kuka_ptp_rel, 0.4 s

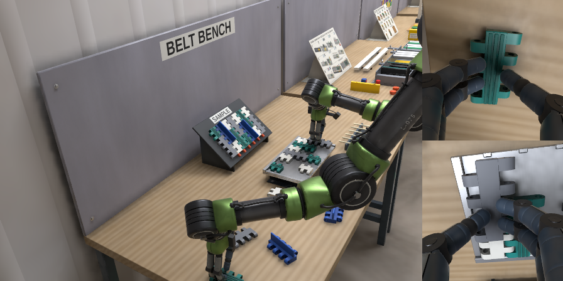R joints -2 11 91 -41 -101 -95, 533 -273 910, 0 -1 -100, 2 100 -1, 6, tips 0 -11 145, 12 12 147, -12 12 147. L joints 39 26 60 34 -109 59, 504 490 856, -1 0 -100, 6 -100 0, 16, tips 0 17 145, 12 -16 147, -12 -16 146. Torso joints 719. Base. Camera 36 1111 1641, 54 -71 -45, -82 -57 -8

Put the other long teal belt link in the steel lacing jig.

R: PTP_REL {A1 0.00, A2 -0.14, A3 -1.30, A4 0.15, A5 1.07, A6 0.94}
R: GRIP(0.0)
L: PTP_REL {A1 -0.07, A2 0.30, A3 -1.33, A4 -0.16, A5 0.87, A6 -0.51}
L: GRIP(3.1)
L: SET_thumb({thumb_x 0.0, thumb_y -2.6, thumb_z 0.1})
L: SET_index({index_x 0.0, index_y 6.1, index_z 0.1})
L: SET_middle({middle_x 0.0, middle_y 6.2, middle_z 0.1})
